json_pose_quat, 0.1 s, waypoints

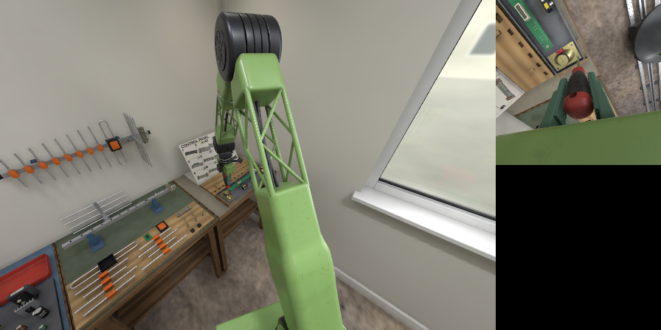R 741 81 159, 0 0 -100, -95 -31 0, 32. Base. Camera 24 170 761, 79 -23 -56, -28 -96 0
{"arm": {"position": [0.741, 0.081, 0.159], "rotation": [0.000, 0.811, -0.585, 0.000], "gripper": 0.032}, "base": [0.000, 0.000, 0.000]}

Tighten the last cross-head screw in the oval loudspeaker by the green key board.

{"arm": {"position": [0.741, 0.081, 0.155], "rotation": [0.000, 0.766, -0.642, 0.000], "gripper": 0.001}}
